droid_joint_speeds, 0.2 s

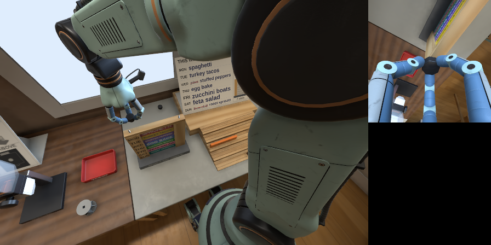R joints -31 7 96 -5 69 -143, 385 220 313, 1 0 -100, -100 8 -1, 22, tips 0 -18 145, 18 10 145, -17 10 145. Torso joints 255. Base. Camera 39 179 692, 52 -25 -82, -43 -90 0

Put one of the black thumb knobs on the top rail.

[-0.19, 0.01, 0.03, -0.03, -0.02, -0.45, 0.95, 0.000, 0.000, 0.000, 0.000, 0.000, 0.000, 0.000, 0.000, 0.000, 0.000, 0.000, 0.000, 0.00]
